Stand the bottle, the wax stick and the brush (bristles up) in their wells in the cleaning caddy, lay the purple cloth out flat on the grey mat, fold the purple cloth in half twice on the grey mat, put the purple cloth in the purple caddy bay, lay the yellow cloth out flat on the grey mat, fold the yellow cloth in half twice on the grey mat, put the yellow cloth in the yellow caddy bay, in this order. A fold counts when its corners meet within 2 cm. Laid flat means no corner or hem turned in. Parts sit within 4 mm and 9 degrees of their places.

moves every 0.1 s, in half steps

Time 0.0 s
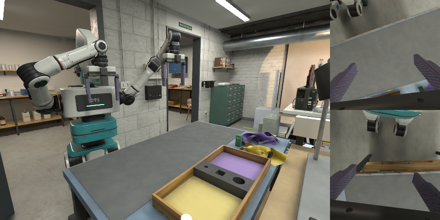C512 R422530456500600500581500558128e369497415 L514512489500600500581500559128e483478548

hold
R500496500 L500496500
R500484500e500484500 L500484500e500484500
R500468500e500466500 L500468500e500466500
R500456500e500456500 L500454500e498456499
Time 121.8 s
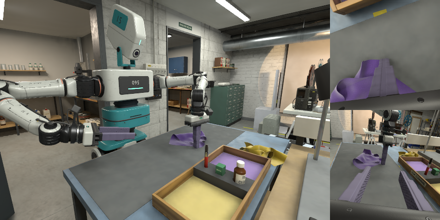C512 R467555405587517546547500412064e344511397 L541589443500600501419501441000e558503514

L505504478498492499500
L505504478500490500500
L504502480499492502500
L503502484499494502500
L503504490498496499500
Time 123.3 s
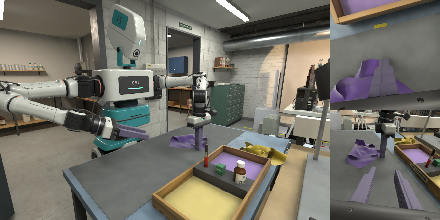C512 R483559410587535534536502407042e352513389 L542589437501600500424501434000e557504509

R528506510495508509500
R528508510498508509500 L500504500
R528508510498508509500
R528506507497506510500
R525506507497506510500
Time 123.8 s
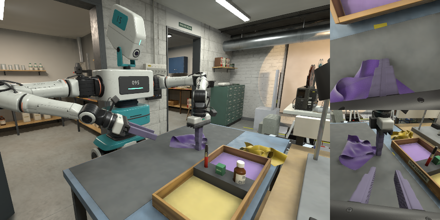C512 R491560413586543527529501404042e361512383 L542589437501600500425501434000e557504509

R525508507498508509500
R526508506498508509500
R531510510496508512500
R538512520496512517500
R542516531496516520500e595510469
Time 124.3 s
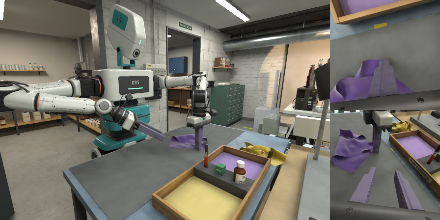C512 R498563416583552520523501403042e374514377 L542589437501600500424501434000e557504509

R535518539497516523500
R527520546498516524500
R521522550500516523500
R517524555500516523500e622500499
R514524555500516523500
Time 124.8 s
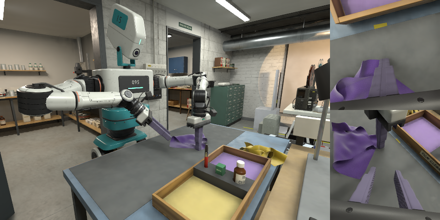C512 R506569430570571506507502400042e406516373 L542589437501600500425501434000e557504509

R513524554498514524500
R511522553500514526500
R511522553501514524500
R511522553500514523500
R512520551500514523500
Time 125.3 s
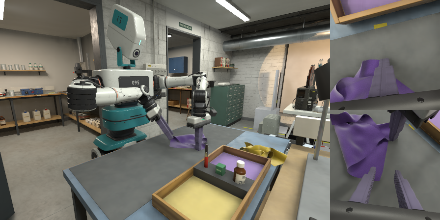C512 R510575445553585497492502400042e437515381 L542589437501600500424501434000e557504509

R513518544499512520500e576492546
R511514534500508516500
R505510522500506510500
R503504513
R500502503502500501500
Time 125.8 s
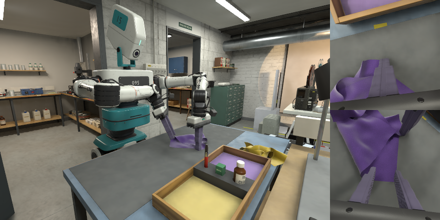C512 R512578453541591493484500401042e451514391 L542589437501600500424501434000e557504509

R500500500
R500500500500500500500
hold
hold
R501502498
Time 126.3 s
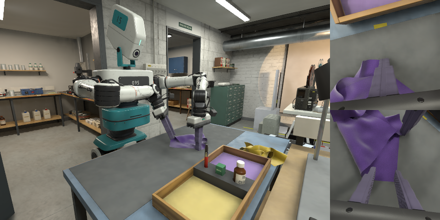C512 R512578454541591493484500401042e451514391 L542589437501600500424501434000e557504509

R501506498
R500510497
R500512497500498500500
R498512499
R500512500
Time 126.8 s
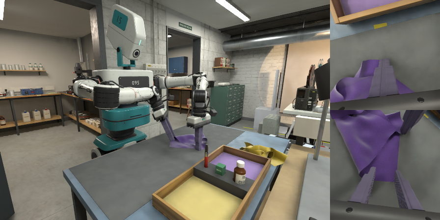C512 R512581453541591494485500401042e450515390 L542589437501600500424501434000e557504509

R501512498500498500500
R501512498
R500510497
R500510497
R500512497500498500500
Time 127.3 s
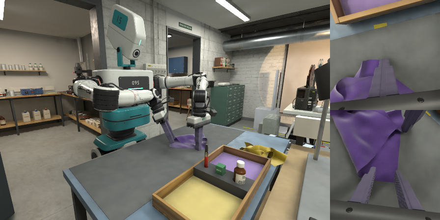C512 R512584453541591494486500401042e450517390 L542589437501600500424501434000e557504509

R500512497
R498512499
R500510500
R501508498500498500500
R501508498
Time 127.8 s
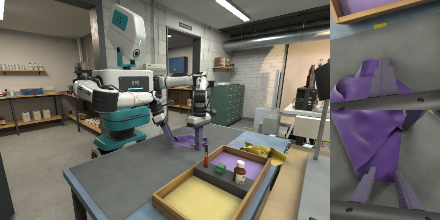C512 R512587452541591495488500401042e449519390 L542589437501600500424501434000e557504509

R500510500
R500510500
R501508498
R501506498
R501510498
R500500500 L500500500
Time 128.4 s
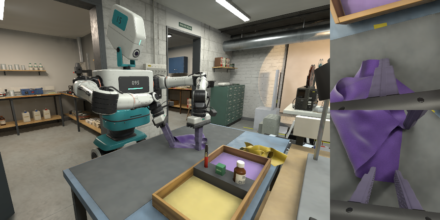C512 R512588452542591495488500401042e449520390 L542589437501600500424501434000e557504509

hold
hold
hold
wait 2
R500502500500500500490
R501504498500500500490
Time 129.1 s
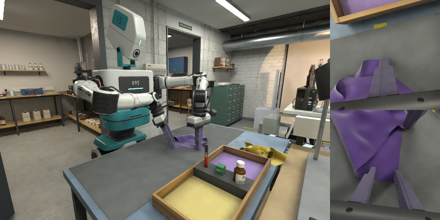C512 R512588452541591495488500401040e449520390 L542589437501600500424501434000e557504509

R500506497500500500490
R498506499500500500490
R498506499502500501490
R498508499500500503490
R498508499499500502490
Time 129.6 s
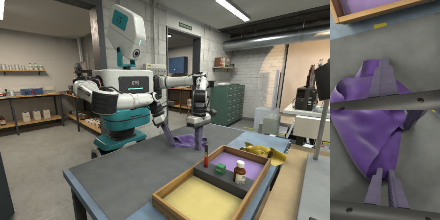C512 R512588452541591495488500401013e448520389 L542589437501600500424501434000e557504509

R498506499499502502493
R498506499499502502494
R497508500502500501495
hold
hold
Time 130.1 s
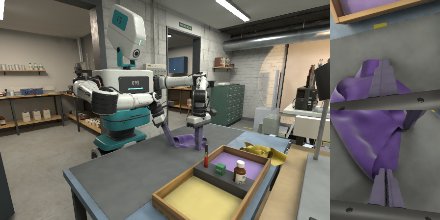C512 R512588452542591495487501401004e448520389 L542589437501600500424501434000e557504509

R498506499499500502500
hold
hold
R498508499
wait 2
R499506502
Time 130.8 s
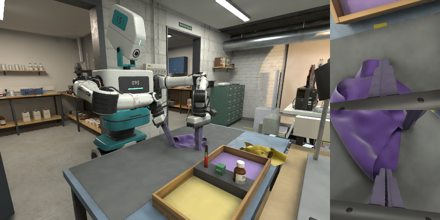C512 R512588452542591495487500401002e449520390 L542589437501600500424501434000e557504509

hold
hold
hold
hold
R498508499
hold
hold
R497506500
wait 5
R497504500
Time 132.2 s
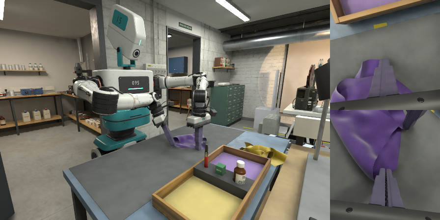C512 R512588452542591495487500401002e449520390 L542589437501600500424501434000e557504509

R496500502
R496496502
R496492499
R494492498500498500500
R494494495
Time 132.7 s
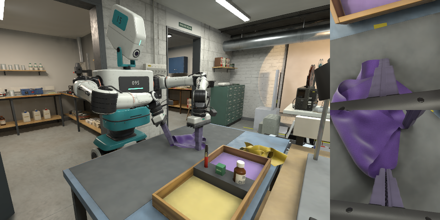C512 R511587452541591495488500401002e448519389 L542589437501600500424501434000e557504509

R494496492500496500500
R495498491
R495500491500496500500
R495500491
R495500491500496500500
